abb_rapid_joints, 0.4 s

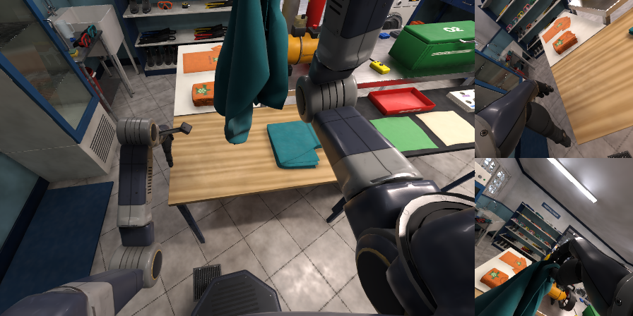R joints 7 94 -11 92 10 -108 11, 542 -187 1579, 64 0 -76, 76 1 64, 1, tips 18 42 123, 24 59 127, 4 57 126, -12 51 122, -28 52 109. L joints -9 31 -3 92 -5 -87 11, 557 108 1084, 0 0 -100, -100 0 0, 96, tips 15 12 123, 21 -106 124, 4 -106 125, -13 -107 122, -28 -104 102. Torso joints 750. Base. Camera 92 -32 1604, 59 -12 -80, -22 -98 -1
T_ROB_R: MoveAbsJ [6.5,94.0,-10.8,92.2,9.9,-107.8,11.1], vmax, fine, tool0;
T_ROB_R: g_MoveTo 1.0;
T_ROB_R: Set_thumb [18.0,42.1,123.0];
T_ROB_R: Set_index [24.2,59.2,126.6];
T_ROB_R: Set_middle [3.8,57.0,125.5];
T_ROB_R: Set_ring [-12.4,50.7,121.8];
T_ROB_R: Set_little [-27.6,52.3,109.1];
T_ROB_L: MoveAbsJ [-8.9,31.4,-3.3,92.0,-5.2,-87.1,11.1], vmax, fine, tool0;
T_ROB_L: g_MoveTo 96.0;
T_ROB_L: Set_thumb [15.0,12.0,123.1];
T_ROB_L: Set_index [21.1,-105.6,124.2];
T_ROB_L: Set_middle [4.0,-106.2,125.3];
T_ROB_L: Set_ring [-12.6,-106.9,121.5];
T_ROB_L: Set_little [-28.2,-104.4,102.2];
Set_torso [750.3];
Set_base [0.0,0.0,0.0];

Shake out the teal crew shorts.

T_ROB_R: MoveAbsJ [20.6,97.0,-31.9,91.6,30.4,-96.0,32.3], vmax, fine, tool0;
T_ROB_R: g_MoveTo 0.0;
T_ROB_R: Set_thumb [19.1,67.6,110.5];
T_ROB_R: Set_index [20.2,39.3,118.5];
T_ROB_R: Set_middle [4.6,46.6,120.6];
T_ROB_R: Set_ring [-12.2,50.4,121.1];
T_ROB_L: MoveAbsJ [-8.9,31.4,-3.3,92.1,-5.3,-87.3,11.1], vmax, fine, tool0;
Set_torso [748.9];
Set_base [0.1,-0.1,0.0];
